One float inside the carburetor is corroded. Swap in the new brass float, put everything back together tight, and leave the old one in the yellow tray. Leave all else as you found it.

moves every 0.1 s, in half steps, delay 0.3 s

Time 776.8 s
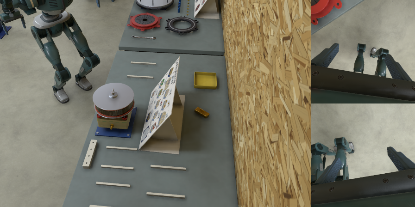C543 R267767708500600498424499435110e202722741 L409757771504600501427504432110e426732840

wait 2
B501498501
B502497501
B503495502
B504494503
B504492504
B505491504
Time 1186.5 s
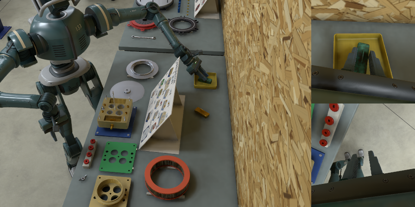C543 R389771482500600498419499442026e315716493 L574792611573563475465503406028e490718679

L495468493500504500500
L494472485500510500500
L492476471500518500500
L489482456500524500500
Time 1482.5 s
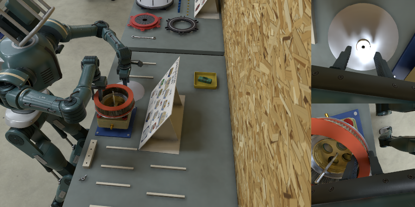C543 R426764539498600499401499515031e421708462 L458792592502600503490503401055e417736659

R500496500
R500492500
R500486500
R500480500
R500474500
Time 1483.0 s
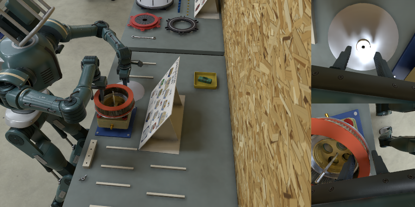C543 R426764539498600499401499515040e421708462 L458792592502600503490503401055e417736659

R500472498
R497474492500498500500
R496476480500496500504
R494480462500492500500
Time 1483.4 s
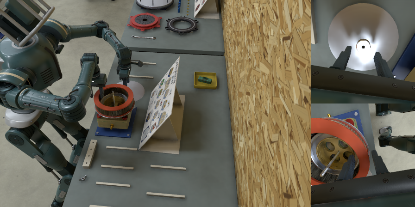C543 R426759539499600499401499515040e421705462 L458792592502600503490503401055e417736659

R494484444500490500500
R490490431500488500500
R487494423500486500500
R489498423498486500500
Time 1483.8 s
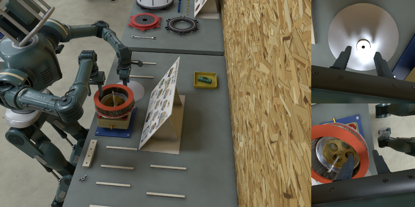C543 R425754534499600499401499511044e418703458 L458792592502600503490503401055e417736659

R489502423498484500500
R491512425500482502505
R493520426500482502503
R496526428498482500500e436514449
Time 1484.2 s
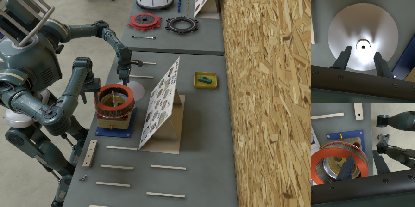C543 R422752518499600499400499501044e408705443 L458792592502600503490503401055e417736659

R496530428498482500500 Le500500500
R496532430500482500500
R496534430500480500500
R496536428498480500500
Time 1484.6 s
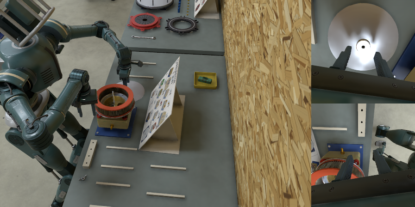C543 R420757501499600499401499487047e394709430 L458792592502600503490503401055e417737659

R496534428498482500503
R496534430500482500500
R498532430500480500500
R496534430500480500500
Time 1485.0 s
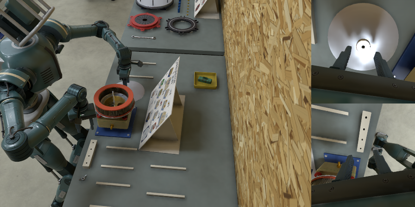C543 R419764485499600499404499472047e379712421 L458792592502600503490503401055e417736659

R496536434500482500500
R497536440498484498500
R497536444498486498505
R496538448500486500500
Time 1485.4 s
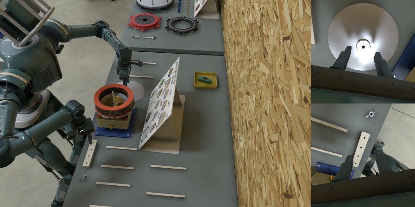C543 R418773467499600499410499457050e361715417 L458792592502600503490503401055e417736659

R496538452500486500497
R497538458500488500500
R498536464500492500500
R499532474500494500500
